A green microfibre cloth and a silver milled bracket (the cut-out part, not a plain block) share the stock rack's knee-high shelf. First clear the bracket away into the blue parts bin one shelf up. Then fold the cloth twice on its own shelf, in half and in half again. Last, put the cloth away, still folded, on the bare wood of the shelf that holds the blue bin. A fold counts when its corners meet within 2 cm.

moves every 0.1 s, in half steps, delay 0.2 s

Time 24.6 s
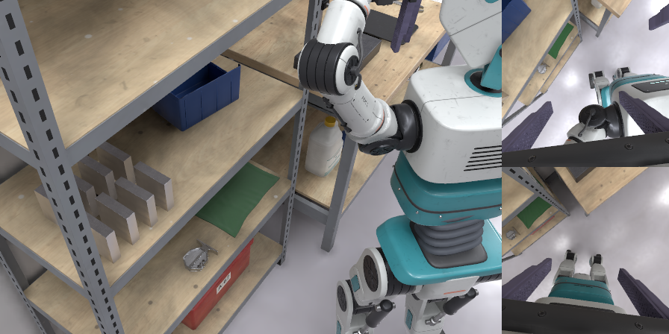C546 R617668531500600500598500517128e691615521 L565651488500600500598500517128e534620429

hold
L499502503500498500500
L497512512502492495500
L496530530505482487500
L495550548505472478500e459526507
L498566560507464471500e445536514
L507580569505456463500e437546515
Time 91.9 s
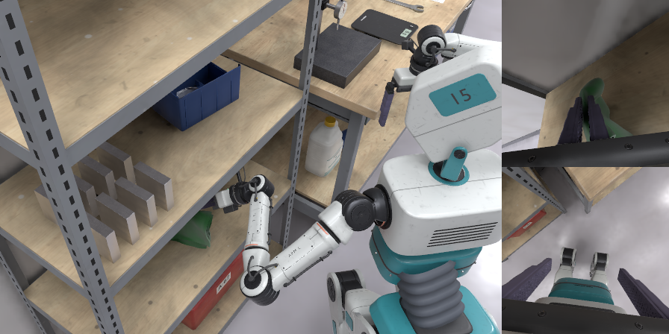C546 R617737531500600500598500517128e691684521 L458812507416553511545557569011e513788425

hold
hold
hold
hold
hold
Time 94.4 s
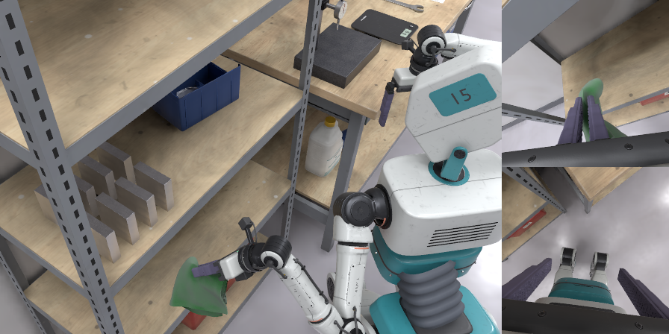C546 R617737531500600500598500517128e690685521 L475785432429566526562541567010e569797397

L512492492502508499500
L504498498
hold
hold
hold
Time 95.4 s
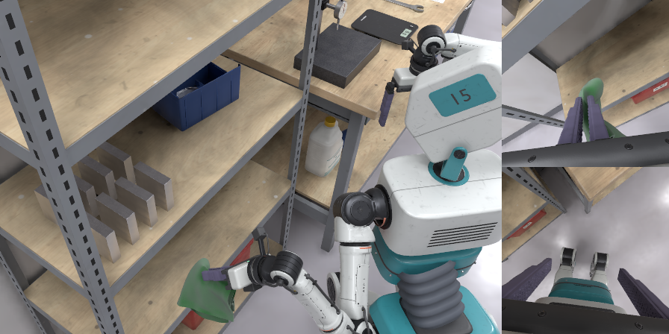C546 R617737531500600500598500517128e691684521 L479781429432565533568540562010e571796396

R500482500e500478500 L500482500499502498500e498478501
R500474500e502470499 L500474500e500470500
R500466500e500464500 L500466500e500464500
R500458500e500458500 L501458502e500458500
R500452500e499456498 L501450502e497454497
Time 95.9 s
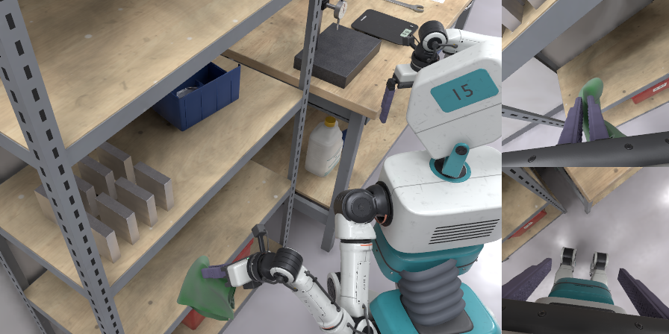C546 R617732531500600500598500517128e691678521 L479776429432565533568539562010e570790396

R500446500e497456497 L500444500500502500500e495448494
R500450500e499458498 L500450500e498452496
R500454500e500458500 L500456500e499456498
R500458500e500458500 L500458500e500458500
R500458500e500458500 L500458500e500458500
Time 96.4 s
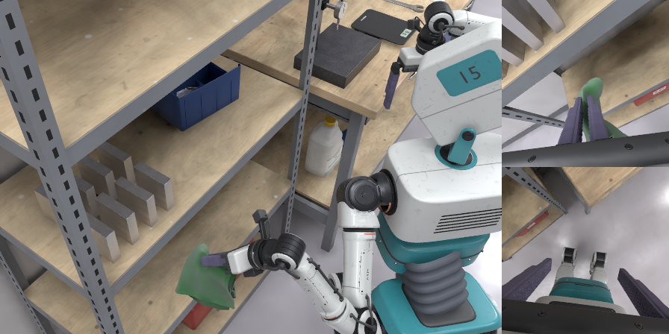C546 R617719531500600500598500517128e690666521 L479763429432565534568540561010e570777395

R500462500e501458502 L500462500e501460502
R500460500e501458502 L500460500e501460502
R500456500e500458500 L500456500e500456500
R500454500e499458498 L501454502e499454498
R500458500e500458500 L501458502e500458500
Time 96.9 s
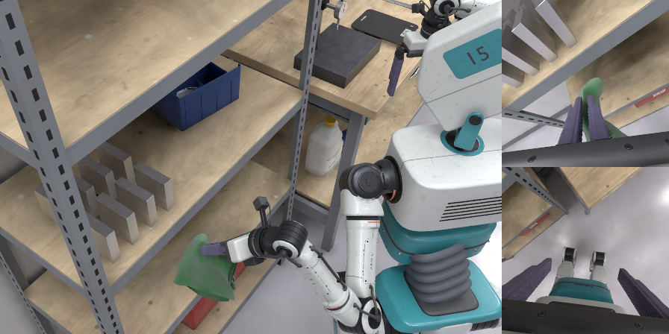C546 R617707531500600500598500517128e690655521 L479751429432565534568540562010e570766395

R500458500e500458500 L500458500e500458500
R500460500e502458499 L500460500e502458499
R500458500e502458499 L500458500e500458500
R500456500e500458500 L500456500e500456500
R500458500e500458500 L500458500e500458500
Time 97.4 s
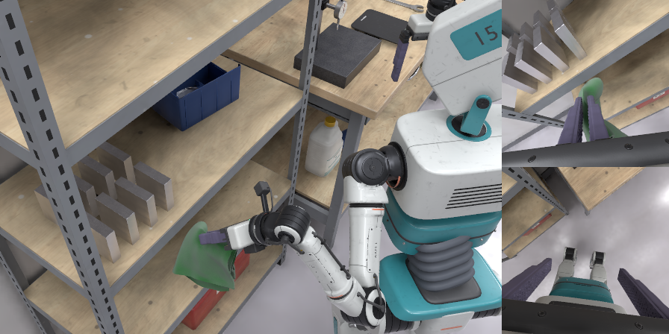C546 R617696531500600500598500517128e690643521 L479740429432565534568540562010e570754395

R500460500e500458500 L500460500e502458499
R500460500e500458500 L500460500e502458499
R500458500e500458500 L501458502e500458500
R500458500e500458500 L501458502e500458500
R500458500e500458500 L500456500e500458500
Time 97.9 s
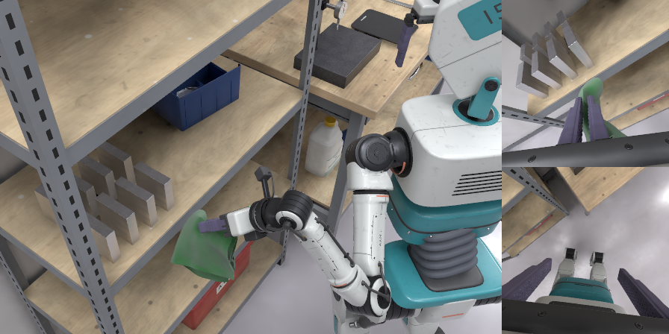C546 R617684531500600500598500517128e690631521 L479728429432565534568540562010e570742395

R500458500e502458499 L500458500e500458500
R500458500e502458499 L500458500e500458500
R500456500e500458500 L500458500e500458500
R500458500e500458500 L500458500e500458500
R500464500e503458501 L500464500e503462503
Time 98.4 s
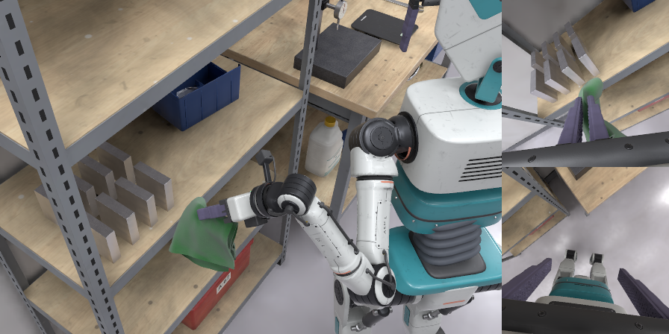C546 R617673531500600500598500517128e690620521 L479717429432565534568540561010e570731395

R500474500e503462503 L501472502e507468506
R501482502e503474501 L501480502e504478505
R501490502e502488499 L500488500e500488500
R500494500
hold
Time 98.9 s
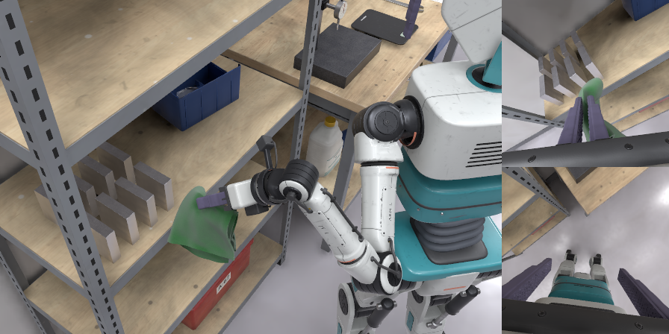C546 R617665531500600500598500517128e691611521 L479709429432565534568540561010e571724396

hold
hold
hold
hold
hold
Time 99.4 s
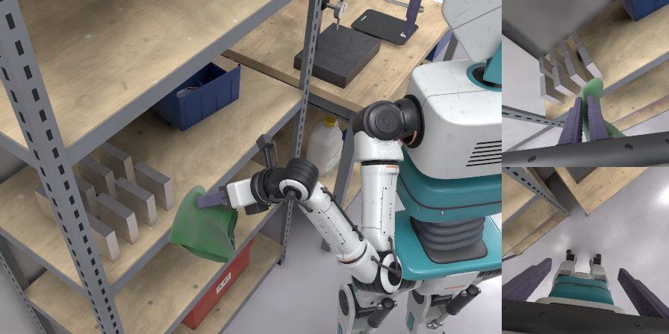C546 R617665531500600500598500517128e691611521 L479709429432565534568540561010e571723396

hold
hold
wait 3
L511494515501510502500
L522490530500520504500
L529486546497526508500
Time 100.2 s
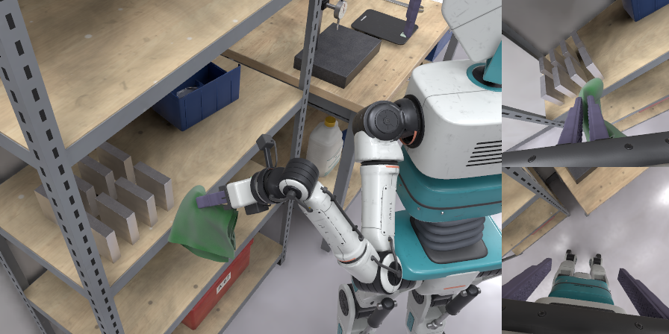C546 R617665531500600500598500517128e691611521 L480708430432565535569540560010e571724396

L533482560498532510500
L528480573500534511500
L520480583501536513500
L503480595501532513500
L487482602501528513500e440510514
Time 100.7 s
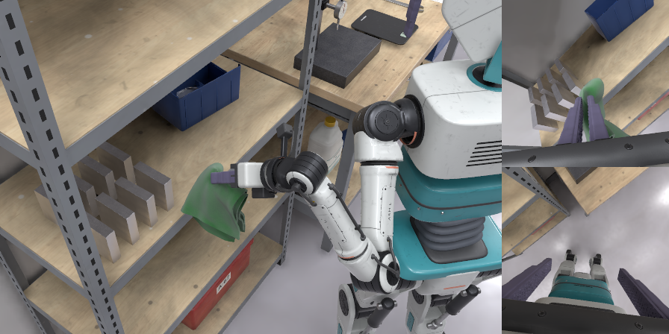C546 R617665531500600500598500517128e691611521 L487703447439559553579548539010e569726398

L468486600502522510500e429506517
L451492592501514508500
L438496583501506508500
L429498576501502506500
L420500567500500504500
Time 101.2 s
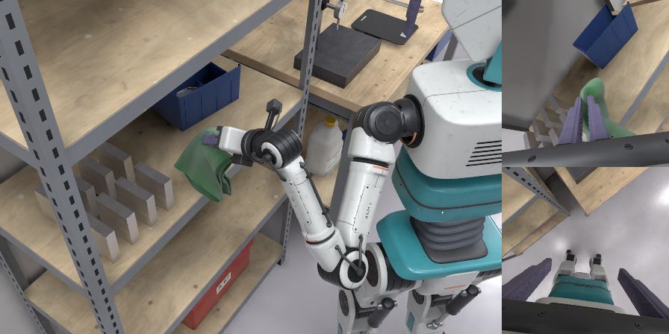C546 R617665531500600500598500517128e691611521 L477700473443553563580554526010e550725402

L413502559500498504500
L407504551499496503500
L405506543499496503500
L408508535499496503500
L415508525498496501500
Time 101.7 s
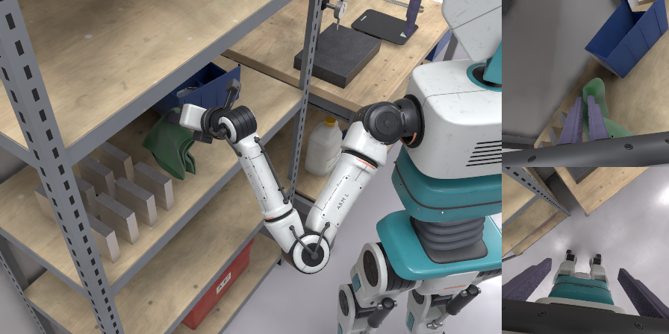C546 R617665531500600500598500517128e691611521 L453701489442552563579556527010e530718408

L434506514
L455504507
L477502502499498503500
L491500500
hold
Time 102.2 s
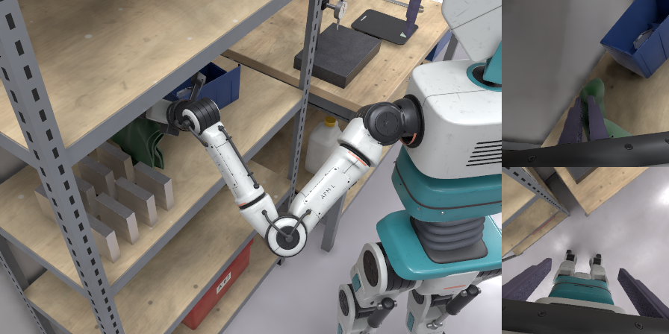C546 R617664531500600500598500517128e691611521 L438703493441552561578556528010e522714413

L499500498
L499500498498500501500
hold
hold
hold
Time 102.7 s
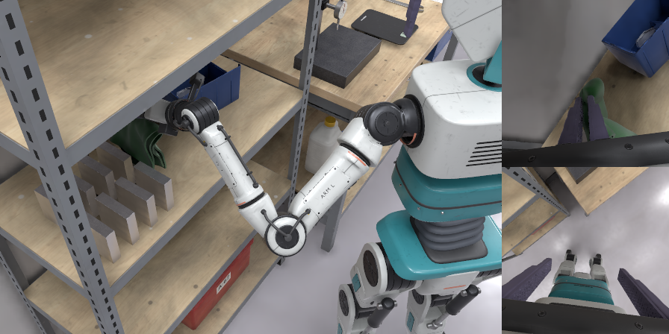C546 R617664531500600500598500517128e691611521 L438703493440552561578556528010e522714413

hold
hold
hold
hold
L502522505501502506500
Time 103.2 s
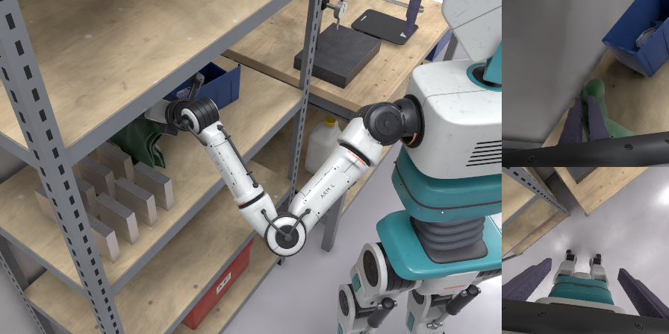C546 R617665531500600500598500517128e691611521 L438703493440552561578556528010e522714413

L509544511504504509500
L532546517503504507500
L558540522
L571538525
L571538527
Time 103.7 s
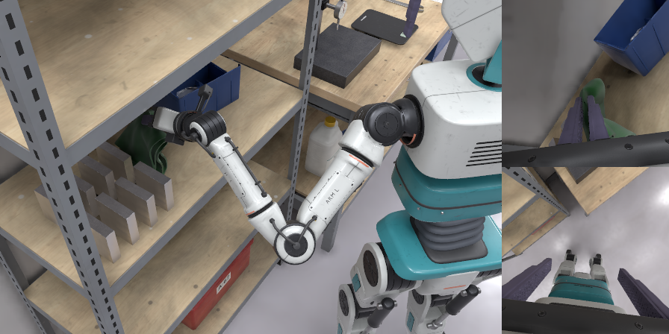C546 R617664531500600500598500517128e691611521 L444712497439549562576559528010e530721411

L568542524
L565548523
L559550519497500499500
L551550516
L542550516
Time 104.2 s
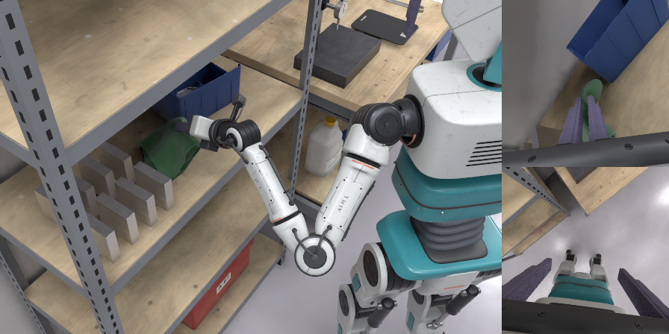C546 R617664531500600500598500517128e691611521 L462724503439549562576559528010e542729410

L537546514
L526540510
L518532505497500499500
L508518503
hold
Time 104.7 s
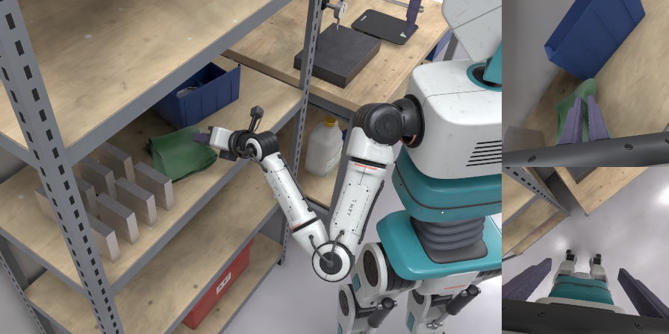C546 R617664531500600500598500517128e691611521 L471736506439550561576559528010e552734410

hold
hold
L500500500
L500500500500500500513
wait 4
L500500500501500502497
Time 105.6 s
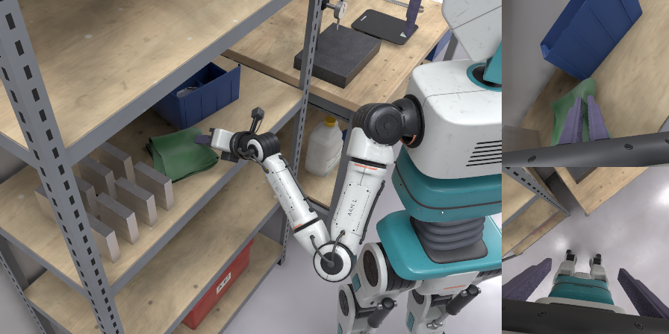C546 R617664531500600500598500517128e691611521 L471736506439551561576558528023e552735410

hold
hold
L500500500500500500509
hold
L500500500500500500525
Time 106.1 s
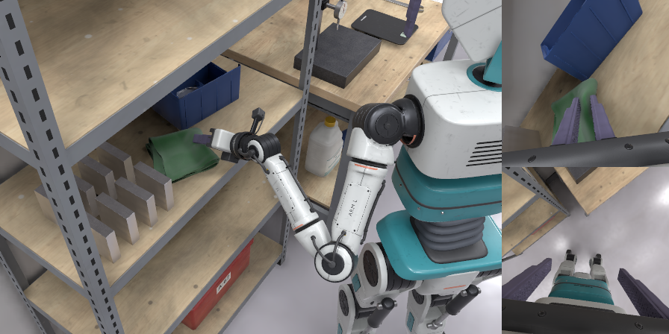C546 R617664531500600500598500517128e691611521 L471736506439550561576559528020e553735410

hold
hold
hold
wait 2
L500494500500500496500
L500482500503500488500
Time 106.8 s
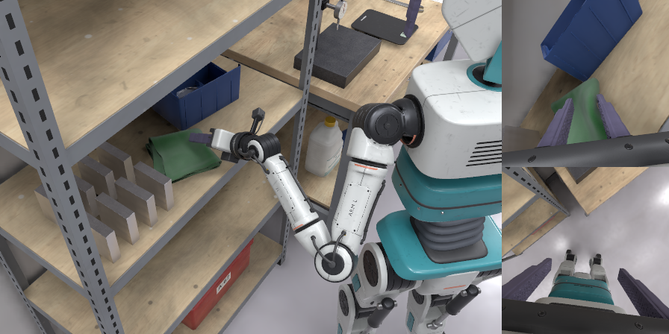C546 R617664531500600500598500517128e691611521 L471736506439550561576559528045e553735410

L500472500505500482500
L500468500508500479503
L500466500507500477504
L500466500507500477500
L503466492507500477509
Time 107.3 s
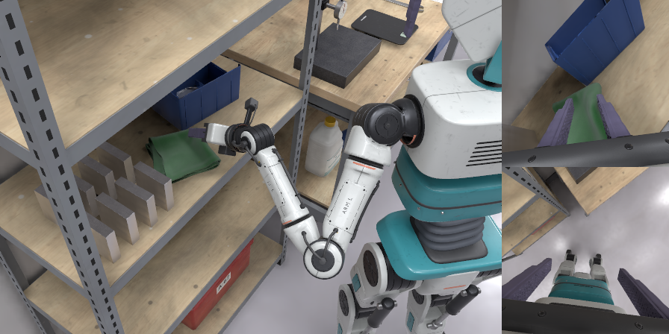C546 R617665531500600500598500517128e691611521 L471729506447556564584544531045e544731411

L505466478505498478500
L510470454503494477511
L515474425500490476500
L518476404499486474511
L521476396499486474500
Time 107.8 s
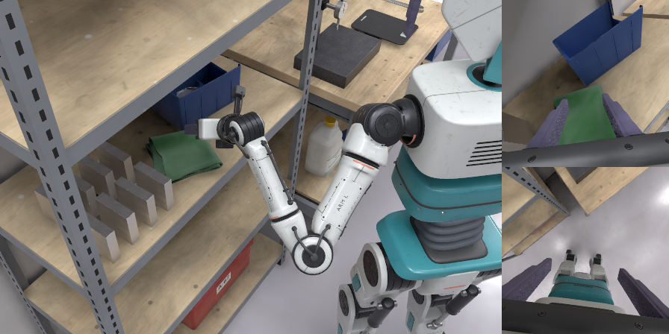C546 R617665531500600500598500517128e691611521 L474720496458563565590523536065e539727409

L520476399497486475510
L519478406497488475500
L515484421497490479504
L509488443498492486500
L507492466499494492500
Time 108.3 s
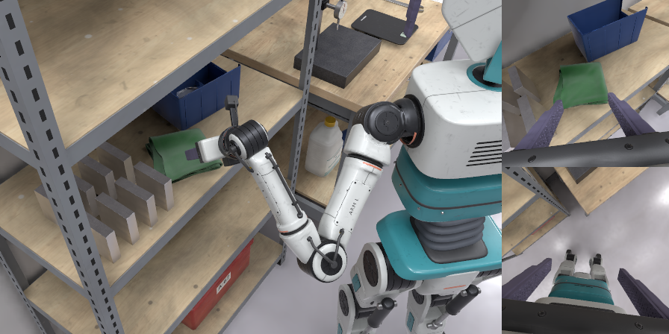C546 R617664531500600500598500517128e691611521 L479714471466573560588503546090e543722402

L502498486
hold
hold
hold
L493506503500492500496
L484510509500482500490
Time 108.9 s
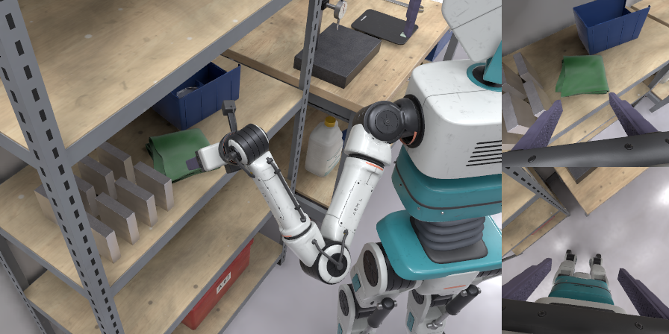C546 R617665531500600500598500517128e691611521 L480713467467574559587500549090e544720401

L478516514500474500500
L474520516500470500483
L474520516500466500500
L472520517500466500493
L472520517500466500500
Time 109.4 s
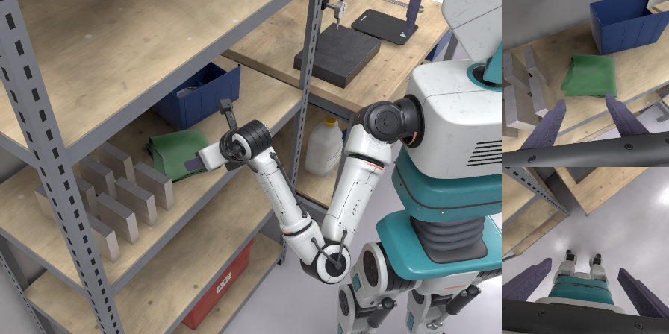C546 R617664531500600500598500517128e691611521 L475717470456574550575500566073e544722402

L472522517500466500493
L474522516500466500500
L474520516500466500494
L474520516500464500500
L474520516501466502494
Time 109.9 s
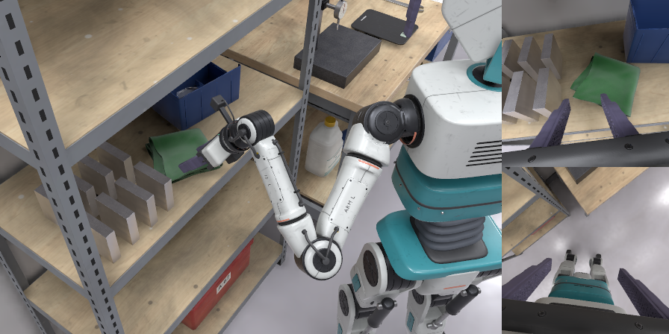C546 R617664531500600500598500517128e691611521 L468723474442575533550500587053e538721405

L478520514501468502500e466490517
L481516511500472500500e466488517
L484512507500478500500e472490515
L490508507500486500500
hold
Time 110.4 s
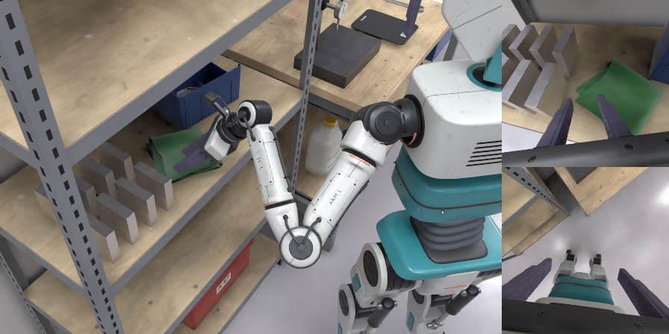C546 R617664531500600500598500517128e691611521 L461728478434574515522500598047e529719410

L500502500502498499497
hold
L500500500500500500500
hold
hold
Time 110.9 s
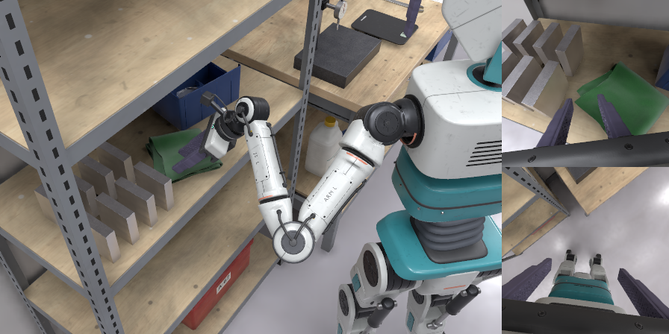C546 R617664531500600500598500517128e691611521 L460729478434574512517500599047e528719411

hold
hold
L486514493502502499500
L475526487505502498496
L470532483506502499500
L471534485506502499500
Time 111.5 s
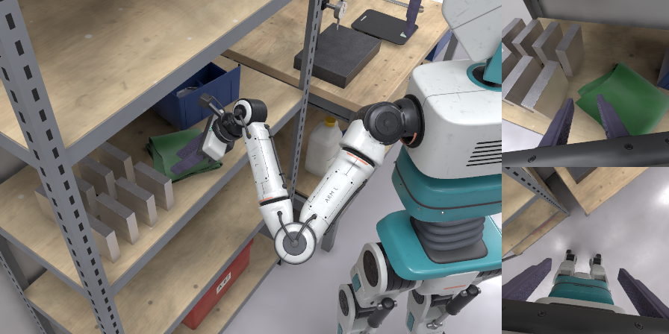C546 R617665531500600500598500517128e691611521 L458732477435574513518498598044e530720410

L482532489
L491528495503500501500
L497522499
L500520500500500500485
L501512506
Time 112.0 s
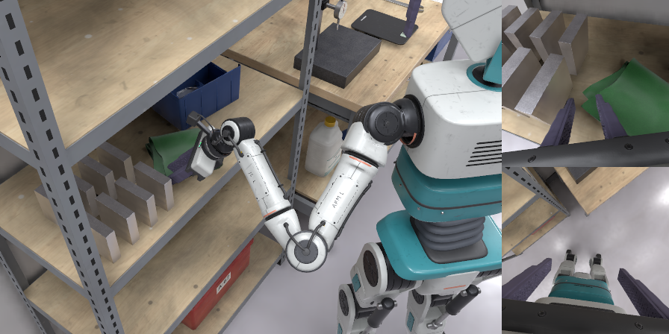C546 R617664531500600500598500517128e691611521 L453740474435574517519495598040e536723408

L501504513500500500490
L503500516498500501490
L503498516496500500492
L503498516494500501492
L504500514492500501495
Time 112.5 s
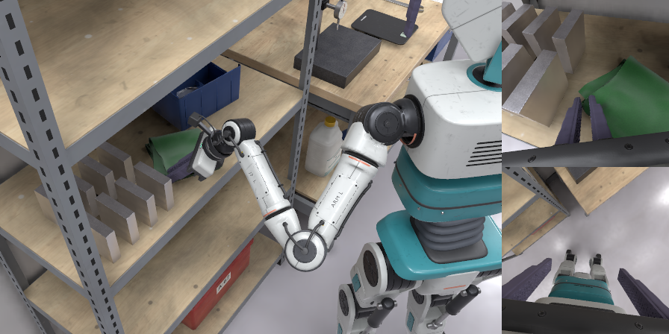C546 R617664531500600500598500517128e691611521 L454741477435574515519496598005e534723410

hold
L501498502
L501486502
L501474506e484488503
L502470505e482486504
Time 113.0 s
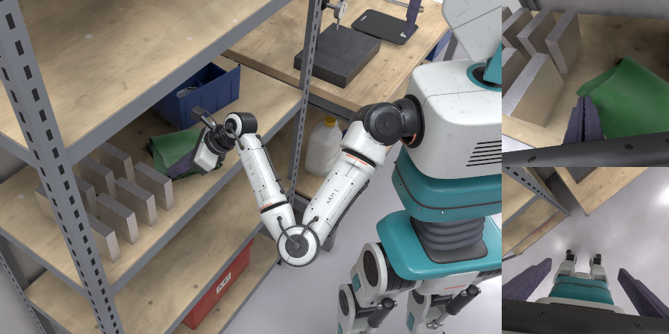C546 R617664531500600500598500517128e691611521 L454740479434574513519500598002e531722411

L502474504
L501486502
hold
hold
hold
